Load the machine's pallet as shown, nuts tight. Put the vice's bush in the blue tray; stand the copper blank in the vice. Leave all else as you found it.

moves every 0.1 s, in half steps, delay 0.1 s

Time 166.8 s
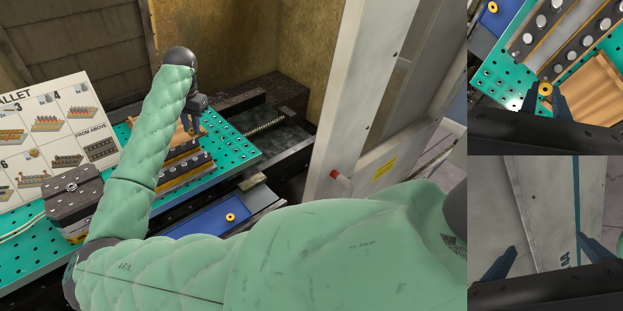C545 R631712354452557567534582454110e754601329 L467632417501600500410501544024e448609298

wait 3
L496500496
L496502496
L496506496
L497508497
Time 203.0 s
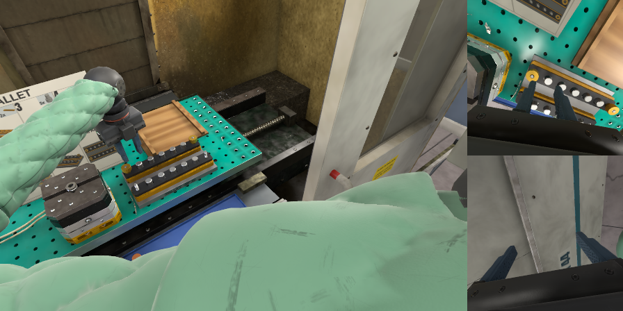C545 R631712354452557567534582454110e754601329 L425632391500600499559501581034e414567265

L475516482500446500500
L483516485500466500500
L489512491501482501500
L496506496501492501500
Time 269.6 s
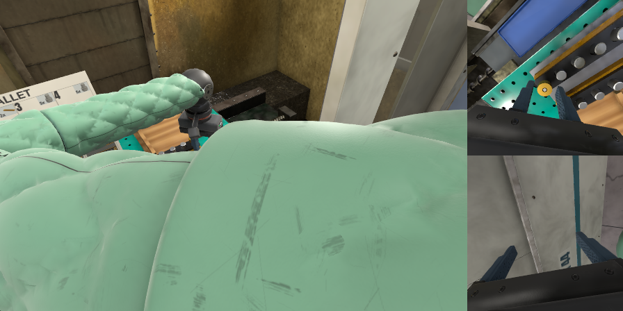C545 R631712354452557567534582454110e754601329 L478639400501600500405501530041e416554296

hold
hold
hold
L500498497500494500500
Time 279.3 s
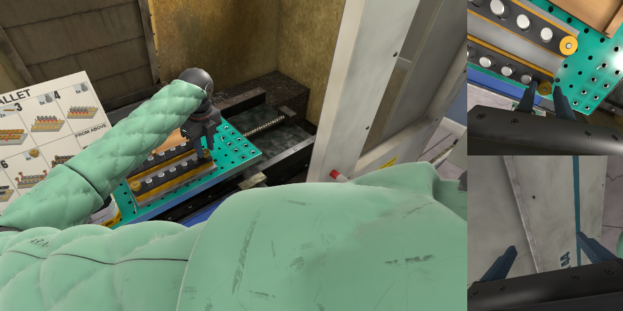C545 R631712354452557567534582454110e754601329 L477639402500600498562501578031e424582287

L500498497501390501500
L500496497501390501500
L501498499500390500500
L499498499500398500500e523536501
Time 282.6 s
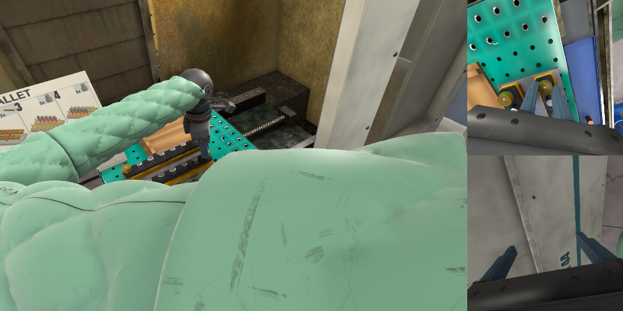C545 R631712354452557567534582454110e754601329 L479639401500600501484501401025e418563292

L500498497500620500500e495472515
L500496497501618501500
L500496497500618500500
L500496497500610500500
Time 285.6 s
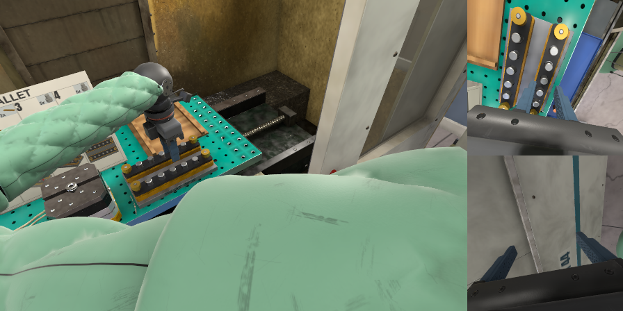C545 R631712354452557567534582454110e754601330 L456628387499600500575501434034e410556269

L464504474500394500500e501510472
L462504475500394500500e501510472
L461506474500394500500e501508472
L461508474500394500500e501508472
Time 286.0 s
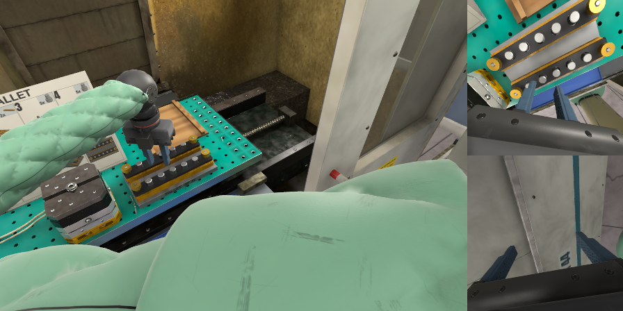C545 R631712354452557567534582454110e754601329 L448629383499600499600501496034e410557263

L462510472500396500500e501508472
L458512471500398500500e501506469
L458512471500406500500
L462514472500420500500
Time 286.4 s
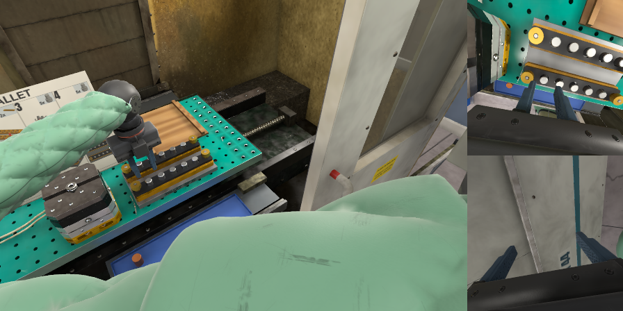C545 R631712354452557567534582454110e754601330 L437632376500600499571501571034e410558254

L470516474500438500500
L479514481500462500500
L485512487500480500500
hold
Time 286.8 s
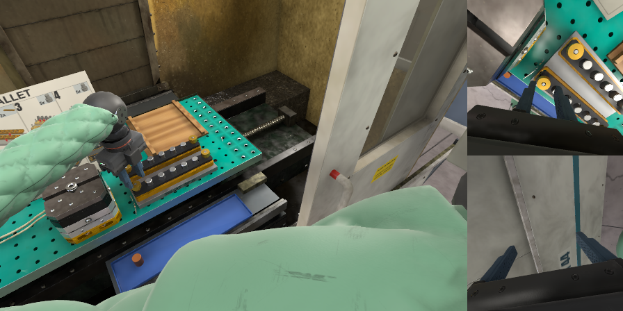C545 R631712354452557567534582454110e754601329 L432636372501600499546501589034e410559250

L499500496500498503500
hold
L501496499500500500500
L503496500
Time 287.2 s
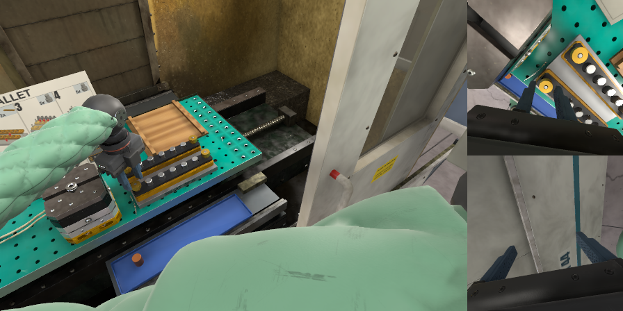C545 R631712354452557567534582454110e754601330 L431636371500600499544501590034e410559249

hold
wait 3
L504496499
hold
hold
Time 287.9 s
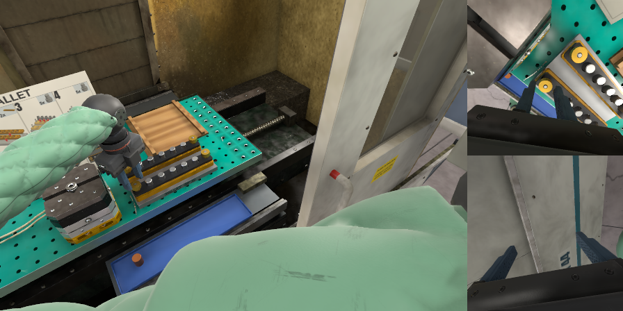C545 R631712354452557567534582454110e754601329 L432636371500600499544501590034e410559249

hold
L503504500
L503510500
L501512499
L501510499
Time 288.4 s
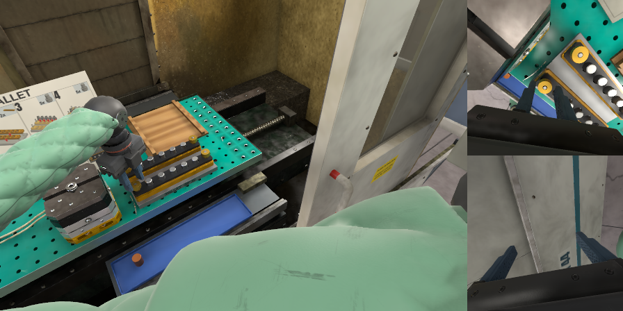C545 R631712354452557567534582454110e754601329 L432638371500600499544501590034e410560250

hold
L503500497
L503496497500500500466
hold
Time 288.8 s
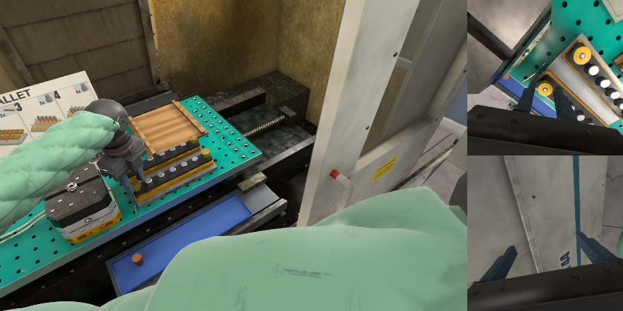C545 R631712354452557567534582454110e754601329 L432639371500600499544501590034e411560250

hold
L501496499
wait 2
L501496499501544501500
L501496499501590501500e497490508
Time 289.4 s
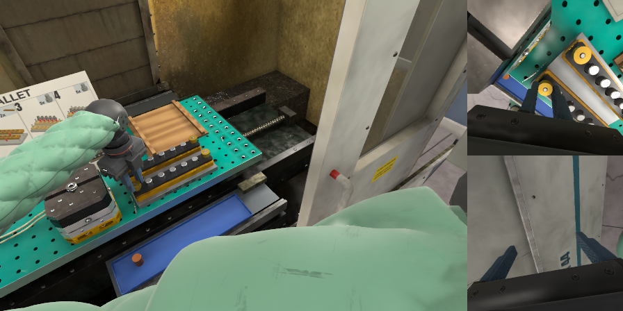C545 R631712354452557567534582454110e754601329 L432639371500600499553501585025e410560249

L501496499500612500500
L501496499500614500500
L503496500500614500500e495486513
L503496500500616500500
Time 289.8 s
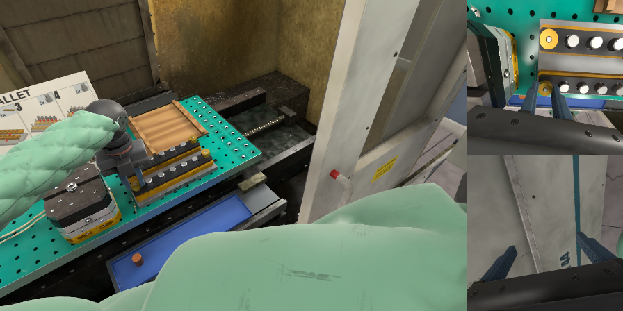C545 R631712354452557567534582454110e754601330 L432639372499600499598501520024e410557250

L503496500500614500500
L503496500500614500500
L503496500500614500500e497488511
L503496500501616501500
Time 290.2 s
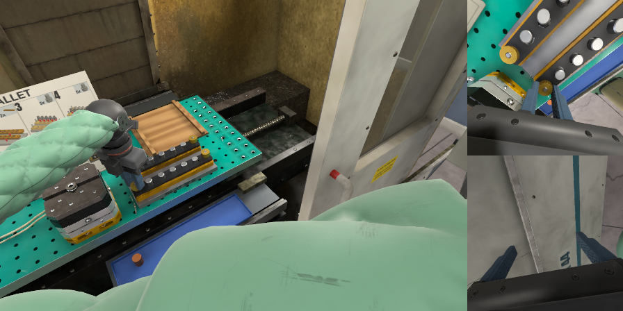C545 R631712354452557567534582454110e754601330 L433639372499600500587500451024e409555251

L503496500501614501500
L503494500500614500500
L503494500500616500500e497488511
L503494500500616500500
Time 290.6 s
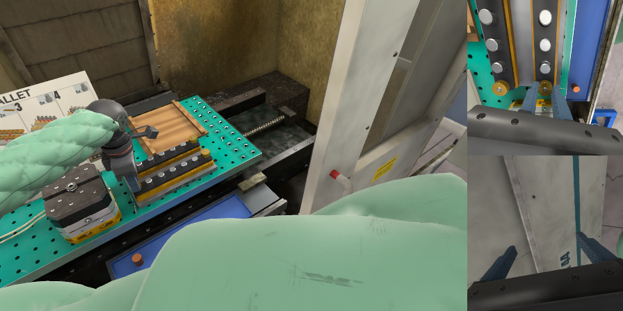C545 R631712354452557567534582454110e754601329 L434639372499600500515501401024e408552252

L503494500500616500500
L503494500501614499500
L501494499503616500500e498490510
L501494499501610501500
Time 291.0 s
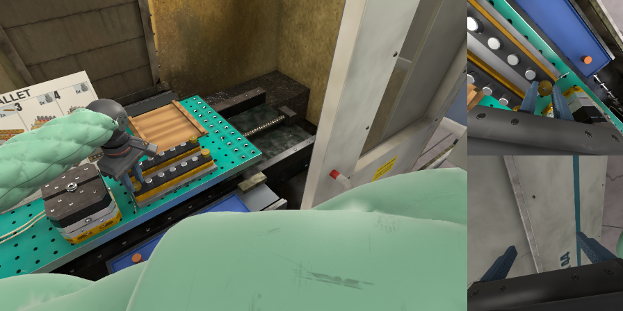C545 R631712354452557567534582454110e754601329 L434639371500600501447501415027e408551252

L503496497500570500500
L504496499500530500500
hold
hold
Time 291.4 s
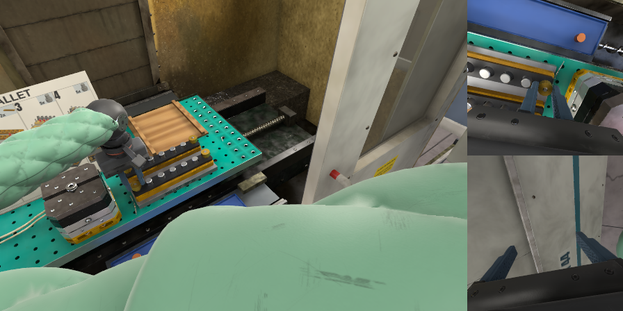C545 R631712354452557567534582454110e754601329 L434639370500600501417501444025e408549253

L501496499500528500500
L501496499500554500500
L501496499500544500500
hold
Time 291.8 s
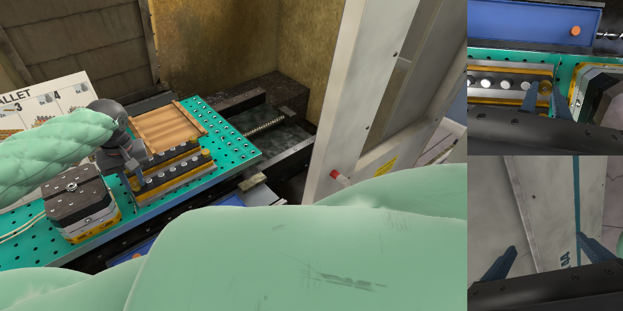C545 R631712354452557567534582454110e754601329 L434639370501600501406501465025e408549253

hold
hold
L501496499500504500515
L501496499500504500507
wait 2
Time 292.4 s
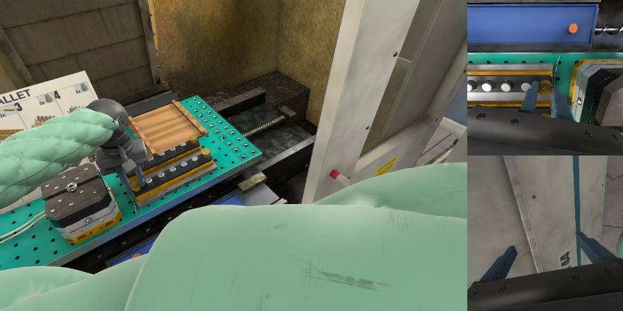C545 R631712354452557567534582454110e754601329 L434639370501600501406501466025e408549253

hold
hold
L501490499500500500500
L501480499500496500500e497488503
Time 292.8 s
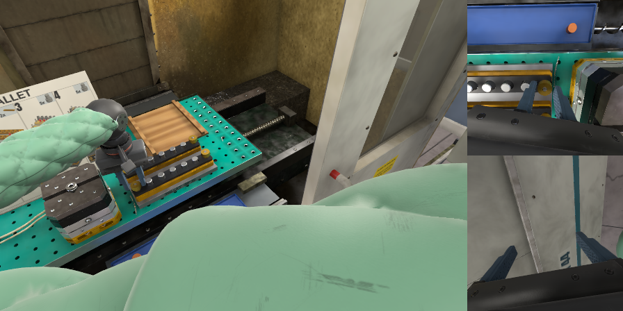C545 R631712354452557567534582454110e754601329 L434639370501600501405501468032e408549253

L501464499500478500500
L499452496500450500500
L492448494500424500500
L486450494500408500500
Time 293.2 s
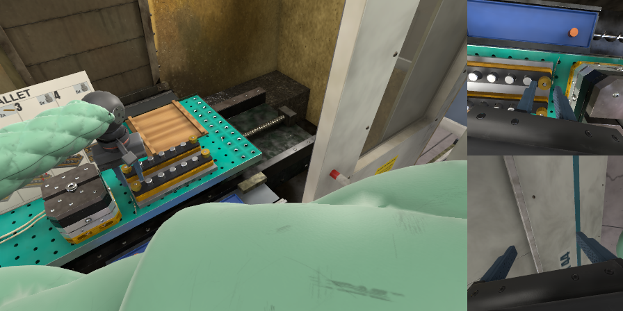C545 R631712354452557567534582454110e754601329 L434633370501600501412501452032e407546252

L483456491500402500506
L480462488500402500500e499490490
L478470488500402500500e499490490
L476472490500400500500e499490490
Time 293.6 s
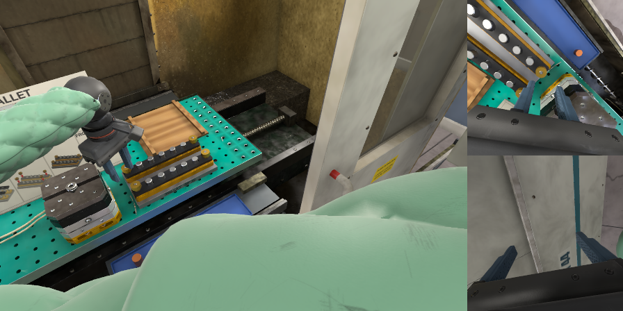C545 R631712354452557567534582454110e754601329 L430625369500600501462501407038e407544248

L473476487500398500500
L473478487499402501500
L472480485499400501500
L469482485500398500500
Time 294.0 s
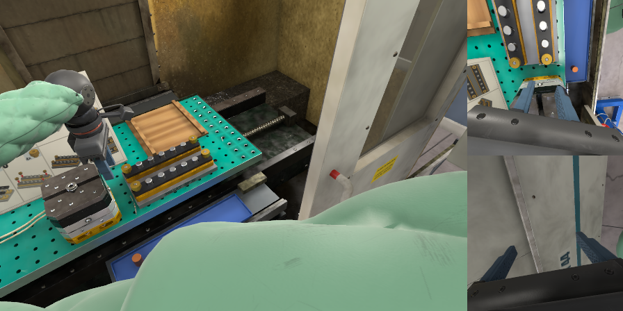C545 R631712354452557567534582454110e754601330 L424620368499600501532501405038e407542244

L469488482500400500500
L468488484500400500500e500494489
L468490484500402500500
L466488482500400500500
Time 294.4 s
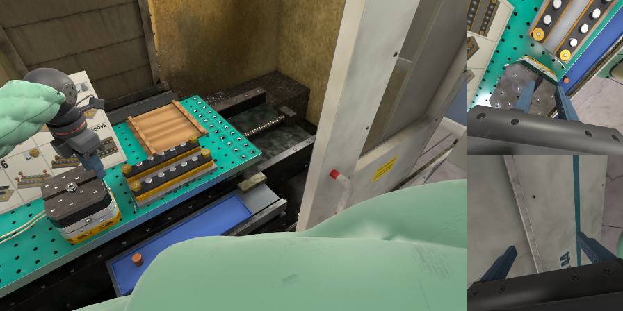C545 R631712354452557567534582454110e754601329 L415617365499600500591501459038e407541239

L468494481500404500500
L465494484500408500500
L466500485500420500500
L469502485499434501500e500498497
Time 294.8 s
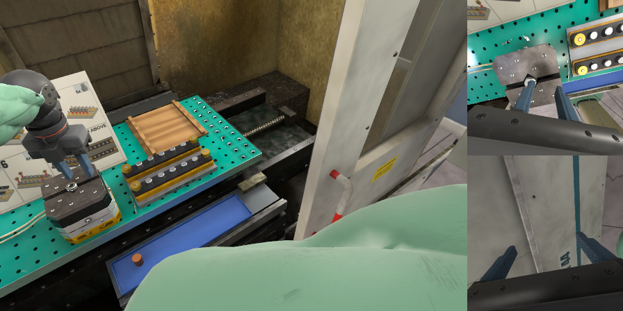C545 R631712354452557567534582454110e754601329 L408617362500600499598500518038e407541236

L475504488499452501500e499494501
L483506491500470500500
L492506494500484500500
hold
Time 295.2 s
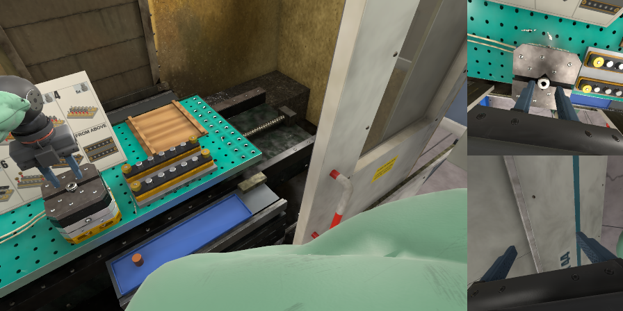C545 R631712354452557567534582454110e754601330 L401619359500600499585501553038e407540234

hold
L503496497501500501500
hold
hold
